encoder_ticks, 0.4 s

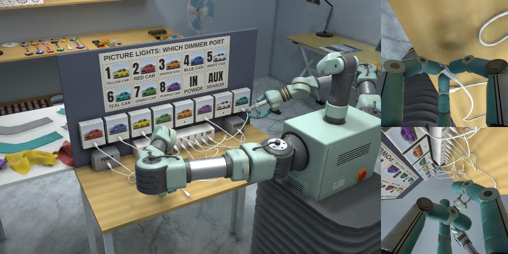R joints 105 53 -106 128 -126 26 96, 496 -57 215, 45 77 -45, -88 30 -38, 31, tips 0 29 102, 18 10 146, -18 11 147. L joints 96 78 -104 118 -123 99 19, 379 417 37, 0 0 -100, 99 17 0, 12, tips 0 16 132, 12 -7 132, -11 -7 132. Torso joints 286. Base. Camera -650 927 924, 76 -46 -47, -51 -86 0
3238,2656,842,3502,620,2342,3135,31,0,29,102,18,10,146,-18,11,147,3141,2936,863,3386,647,3171,2265,12,0,16,132,12,-7,132,-11,-7,132,286,0,0,2048

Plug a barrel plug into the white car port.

3239,2656,842,3502,622,2342,3135,31,0,29,102,18,10,146,-18,10,147,3255,2906,873,3331,666,3309,2124,0,0,14,130,10,-5,130,-10,-6,131,285,0,0,2048
